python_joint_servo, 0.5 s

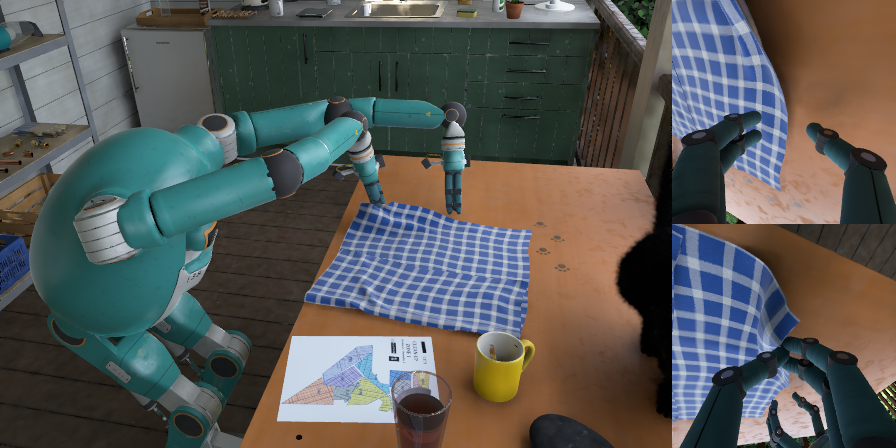R joints 139 2 -83 53 95 -72 -28, 501 282 80, 21 23 -95, -36 92 14, 0, tips 0 -3 142, 12 7 145, -12 3 144. L joints 111 65 -74 40 -64 83 89, 692 357 43, 11 -38 -92, 3 93 -38, 49, tips 0 34 146, 12 -33 146, -12 -33 146. Torso joints 309. Camera 736 -1013 783, -22 83 -50, 97 24 -4
right.servo_j([2.420, 0.042, -1.457, 0.929, 1.660, -1.257, -0.497])
right.gripper.move(0.000)
right.move_thumb(0.000, -0.003, 0.142)
right.move_index(0.012, 0.007, 0.145)
right.move_middle(-0.012, 0.003, 0.144)
left.servo_j([1.931, 1.132, -1.297, 0.695, -1.109, 1.454, 1.546])
left.gripper.move(0.049)
left.move_thumb(0.000, 0.034, 0.146)
left.move_index(0.012, -0.033, 0.146)
left.move_middle(-0.012, -0.033, 0.146)
torso.move(0.309)

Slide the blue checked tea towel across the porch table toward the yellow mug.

right.servo_j([2.461, 0.060, -1.438, 0.905, 1.698, -1.294, -0.531])
right.move_thumb(0.000, 0.005, 0.139)
right.move_index(0.012, -0.002, 0.142)
right.move_middle(-0.012, -0.001, 0.142)
left.servo_j([1.934, 1.134, -1.297, 0.697, -1.110, 1.456, 1.548])
left.gripper.move(0.050)
torso.move(0.307)
